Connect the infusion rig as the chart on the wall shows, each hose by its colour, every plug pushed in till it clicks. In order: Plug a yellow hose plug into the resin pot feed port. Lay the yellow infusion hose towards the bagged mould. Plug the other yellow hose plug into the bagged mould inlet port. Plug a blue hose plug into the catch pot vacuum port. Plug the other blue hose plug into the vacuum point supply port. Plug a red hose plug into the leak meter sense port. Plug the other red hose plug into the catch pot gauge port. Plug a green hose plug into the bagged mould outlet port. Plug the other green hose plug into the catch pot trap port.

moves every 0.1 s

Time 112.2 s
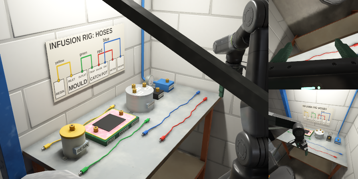C524 R617634542500600500420500440110e604530463

R500499499
B503498500
B509491500
B519482500
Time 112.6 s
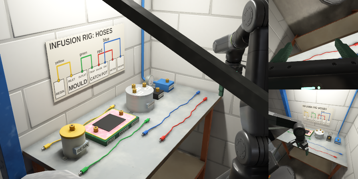C524 R617633545500600500420500440110e604530465

R500501502 B528474500
B536467500
B541462500
B544458500
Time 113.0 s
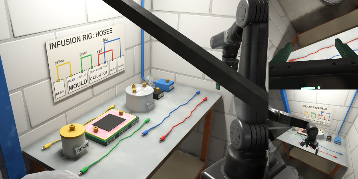C524 R620634567500600500420500440110e606530485

B546457500
B546457500
B543460500
B539464500
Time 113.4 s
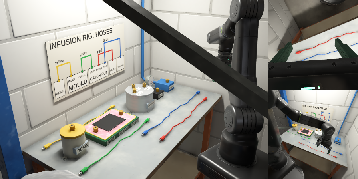C524 R623634594500600500420500440110e610530511

B532470500
B524477500
B515485500
B507494500
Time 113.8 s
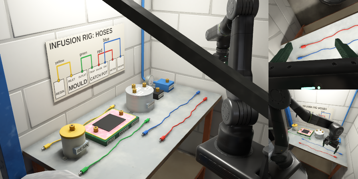C524 R625634607500600500420500440110e611530526

hold
hold
hold
hold
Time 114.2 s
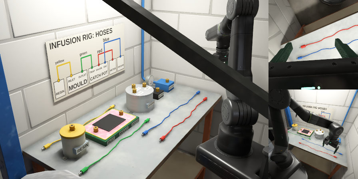C524 R624634606500600500420500440110e611530527

hold
hold
R484500500499496499460
R466500501497490497460
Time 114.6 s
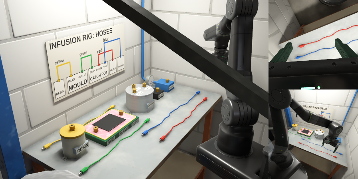C524 R620634607501600499422500437110e610530527

R453498502495482495460
R447496502493476493500
R443495502493475492500
R441495503494476492460
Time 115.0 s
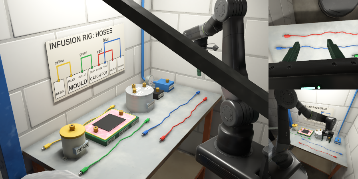C524 R597632608514599491448500415059e601532531

R440496503496477492465
R439498503497478492500
R438500503497479492500
R437502503498480492500
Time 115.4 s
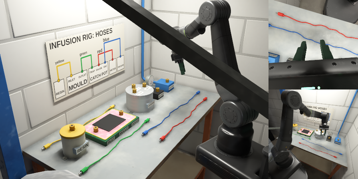C524 R570632610529595494479500402035e587537536

R437504503499480493500
R437506503499481493500
R437508503500482493500
R437510503501482493500
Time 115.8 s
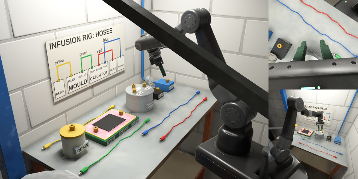C524 R542635612541591503507500400035e569545540

R438512503501481493500
R438515504501481493500
R438518504502482493500
R439520504503482493500
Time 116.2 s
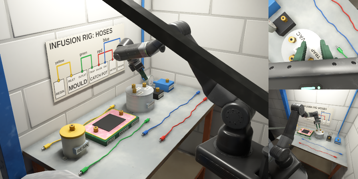C524 R514642614548586517534499406035e549559542

R441523504504481493500
R442525504504480494500
R444528504505479494500
R446532504506478493500
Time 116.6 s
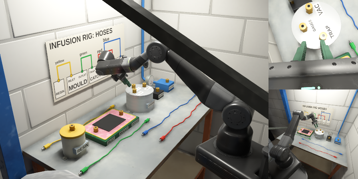C524 R489654615549579537561500421035e531578540

R449537504506478494500
R453540505506479495500
R462540504505483496500
R471538503504489498500
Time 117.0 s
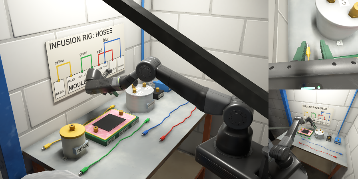C524 R469671616543571555580499440035e519599538

R482531503502494500500
R492524503
R498512501
R501504500501500500500
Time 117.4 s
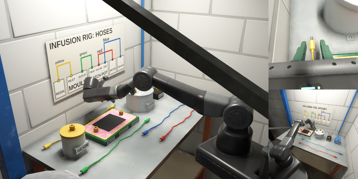C524 R465679617541571558582500443035e516611538

hold
hold
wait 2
R502498500
R503497500
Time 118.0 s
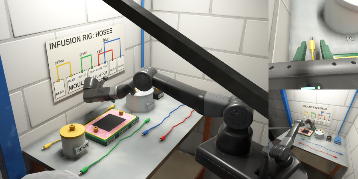C524 R465679617541570558582500443035e516611537

hold
hold
hold
R501507503
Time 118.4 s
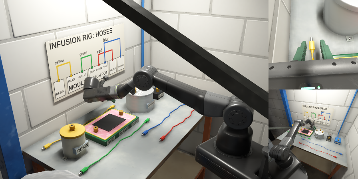C524 R465679617541570558582500443035e516610538

R502514507
R502518507
R501517505500499501500
R501517503
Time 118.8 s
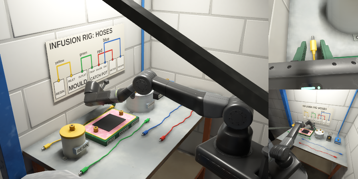C524 R465687620540571558582500443035e515617539

R501514501
R501510500
R501506499
R502503500
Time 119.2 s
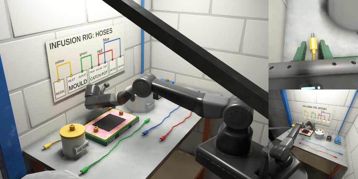C524 R465692620540571558582500443035e515620540

hold
hold
R501499499500500500465
hold
hold
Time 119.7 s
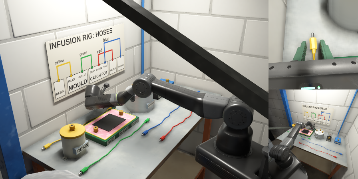C524 R465692620540571558582500443035e515621540

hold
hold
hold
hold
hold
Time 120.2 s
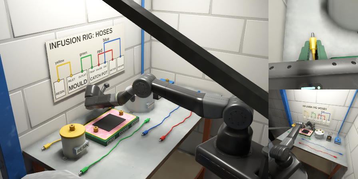C524 R465692620540571558582500443017e515621540

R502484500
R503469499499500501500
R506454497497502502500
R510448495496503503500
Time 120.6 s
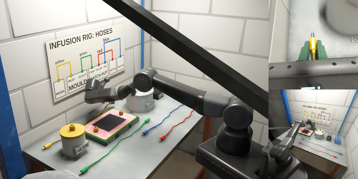C524 R466681620540572557582500443018e517611539

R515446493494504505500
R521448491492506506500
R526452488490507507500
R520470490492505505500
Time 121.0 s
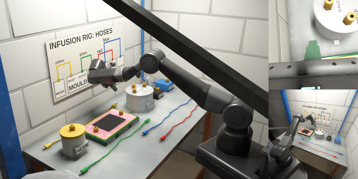C524 R474659616537581545577500437000e525587538

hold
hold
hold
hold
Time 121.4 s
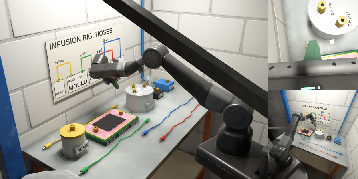C524 R476656615536583542576500435000e527584538

R501501500500500500535
R498511501
R494523501501499499500
R490534502502498499500
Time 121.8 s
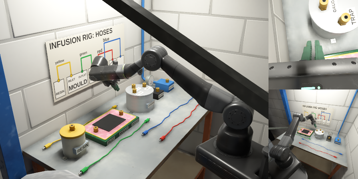C524 R475661615537583543576499435019e525588539

R488541502503498499500
R489540503503498499500
R490534502502498499500
R493524502
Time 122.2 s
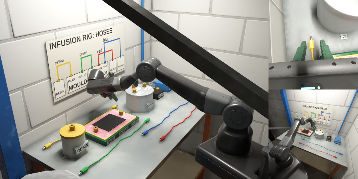C524 R469678616537580547578500438035e519603540

R496517501501499500500
R499508501
R501502500500500500500
hold
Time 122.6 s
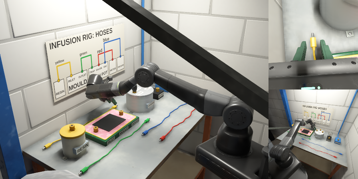C524 R468683617537580547579500438035e518608540

hold
R503507502
R505515505
R505517505500499500500
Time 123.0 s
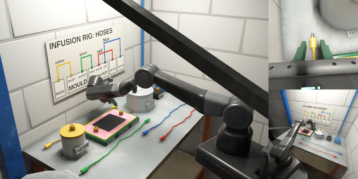C524 R468687618537580547579500438035e518610541

R503514503
R502510501
R502507501
hold
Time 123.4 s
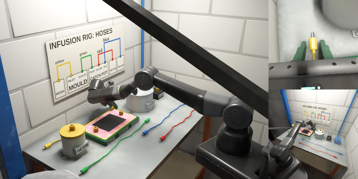C524 R469692619537580548579500439035e517612542

hold
R501499499500500500465
hold
hold
